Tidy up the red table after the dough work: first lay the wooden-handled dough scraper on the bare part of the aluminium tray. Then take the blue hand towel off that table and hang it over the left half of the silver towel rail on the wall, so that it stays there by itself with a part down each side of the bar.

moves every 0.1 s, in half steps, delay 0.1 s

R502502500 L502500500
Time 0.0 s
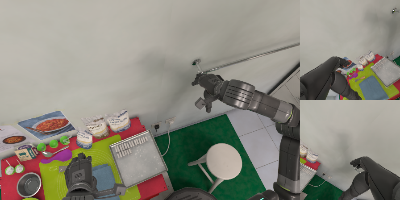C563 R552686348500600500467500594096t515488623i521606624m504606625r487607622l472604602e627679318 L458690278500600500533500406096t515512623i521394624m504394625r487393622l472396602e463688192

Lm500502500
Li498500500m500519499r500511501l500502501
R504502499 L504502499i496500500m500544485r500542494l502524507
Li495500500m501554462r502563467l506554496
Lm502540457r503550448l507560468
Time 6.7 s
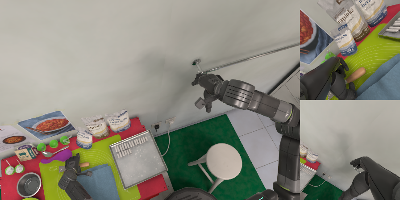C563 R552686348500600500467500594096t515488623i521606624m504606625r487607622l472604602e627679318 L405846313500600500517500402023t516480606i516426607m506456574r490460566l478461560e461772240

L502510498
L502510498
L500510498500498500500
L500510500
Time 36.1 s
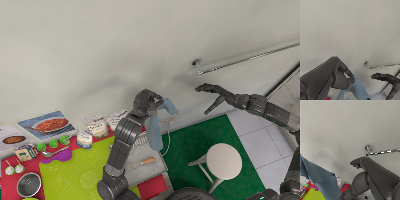C563 R564730364418553480474496596096t515488623i521606624m504606625r487607622l472604602e679734323 L515700351571564531532511406000t516462625i517449626m506455563r490457556l478458551e469740274

hold
hold
hold
hold
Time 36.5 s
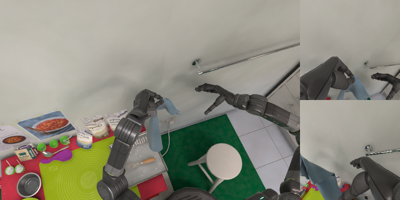C563 R564730364418553480474496596096t515488623i521606624m504606625r487607622l472604602e679734323 L515700351571564531532511406000t516462625i517449626m506455563r490457556l478458551e469740274

hold
hold
hold
hold
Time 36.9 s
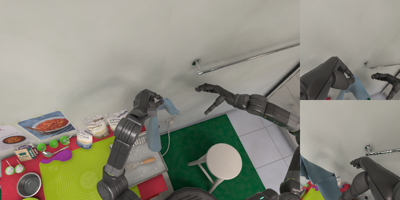C563 R564730364418553480474496596096t515488623i521606624m504606625r487607622l472604602e679734323 L515700351571564531532511406000t516462625i517449626m506455563r490457556l478458551e469740274

hold
hold
hold
hold
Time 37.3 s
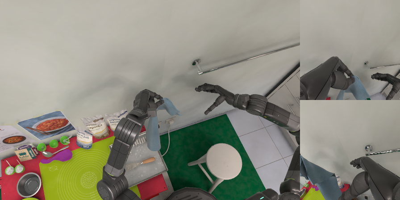C563 R564730364418553480474496596096t515488623i521606624m504606625r487607622l472604602e679734323 L515700351571564531532511406000t516462625i517449626m506455563r490457556l478458551e469740274

hold
hold
hold
hold
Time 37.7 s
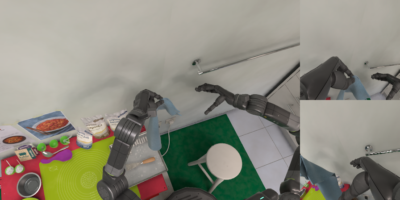C563 R564730364418553480474496596096t515488623i521606624m504606625r487607622l472604602e679734323 L515700351571564531532511406000t516462625i517449626m506455563r490457556l478458551e469740274

hold
hold
hold
hold
